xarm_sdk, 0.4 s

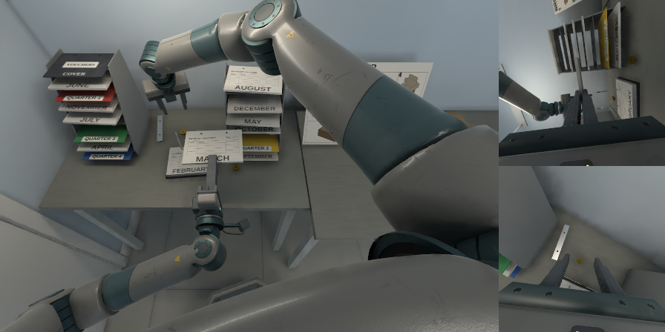R 817 34 142, 37 2 -93, 6 -100 0, 61. L 522 -43 172, 96 -27 0, 0 0 -100, 6. Base. Camera 124 -22 715, 53 -18 -83, -31 -95 0
right.set_servo_cartesian([817.2, 33.9, 142.2, 179.7, -22.0, 3.8])
right.set_gripper_position(404)
left.set_servo_cartesian([521.6, -42.6, 172.0, -90.1, -0.1, -105.4])
left.set_gripper_position(38)
base.move(0.0, 0.0, 0.0)

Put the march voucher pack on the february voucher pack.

right.set_servo_cartesian([817.1, 34.0, 142.3, 179.7, -22.0, 3.8])
left.set_servo_cartesian([556.5, 13.6, 135.1, -90.1, -0.2, -103.4])
left.set_gripper_position(0)
base.move(-0.1, -0.1, 0.0)
